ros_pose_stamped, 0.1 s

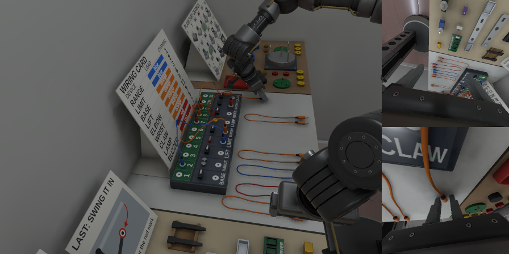R 478 -330 20, -46 -22 -86, 42 -91 0, 21. L 380 392 244, 0 -42 -91, 100 0 0, 100. Base. Camera 469 762 739, 23 -75 -63, -97 -23 -8
right_pose: {position: {x: 0.4776, y: -0.3297, z: 0.0204}, orientation: {x: 0.942, y: 0.208, z: -0.257, w: 0.058}}
right_gripper: {position: 0.0215}
left_pose: {position: {x: 0.3795, y: 0.3924, z: 0.2437}, orientation: {x: 0.690, y: 0.691, z: -0.153, w: 0.153}}
left_gripper: {position: 0.1000}
base: {forward: 0.0000, left: 0.0000, turn_left: 0.000}

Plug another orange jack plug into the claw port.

right_pose: {position: {x: 0.4778, y: -0.3299, z: 0.0203}, orientation: {x: 0.942, y: 0.208, z: -0.257, w: 0.058}}
right_gripper: {position: 0.0005}
left_pose: {position: {x: 0.3795, y: 0.3922, z: 0.2438}, orientation: {x: 0.690, y: 0.691, z: -0.153, w: 0.153}}
base: {forward: 0.0001, left: 0.0000, turn_left: 0.000}
